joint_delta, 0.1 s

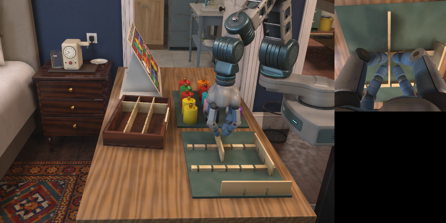R joints 24 -69 18 115 -1 48 -88, 456 178 77, -1 1 -100, -68 73 1, 21, tips 0 -20 157, 20 0 157, 0 20 157, -20 0 157. Torso joints 595. Base. Camera 684 1111 585, -5 -90 -43, -100 4 2

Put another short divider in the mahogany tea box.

R497498508502506488500501t500500500i500500500m500499500r500500500 B500500500
